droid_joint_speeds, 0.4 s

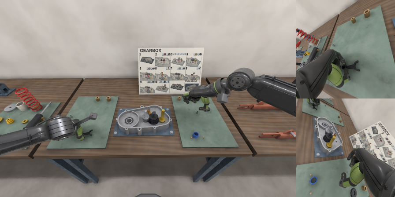R joints 85 62 -84 105 94 -55 -9, 490 -217 119, 0 0 -100, 64 77 0, 30, tips 15 16 107, 16 78 107, 6 43 74, -10 40 66, -21 39 59. L joints 63 71 -86 126 35 -80 97, 411 329 -2, -3 -2 -100, -83 -56 4, 4, tips 18 -33 106, 18 -60 108, 6 -44 68, -10 -40 60, -21 -40 54. Torso joints 330. Base. Head 0 43. Camera 104 0 536, 73 0 -68, 0 -100 0

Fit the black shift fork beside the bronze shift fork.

[0.00, 0.00, 0.00, 0.00, 0.00, 0.00, 0.00, 0.69, 0.000, 0.000, 0.000, 0.000, 0.000, 0.000, 0.000, 0.000, 0.000, 0.000, 0.000, 0.000, 0.000, 0.000, 0.000, 0.04, 0.03, 0.04, 0.05, 0.07, -0.06, -0.03, 1.00, 0.000, 0.000, 0.000, 0.000, 0.000, 0.000, 0.000, 0.000, -0.008, 0.000, -0.001, -0.004, 0.000, -0.001, -0.003, 0.000, 0.000, 0.000, 0.000, 0.00, 0.00]
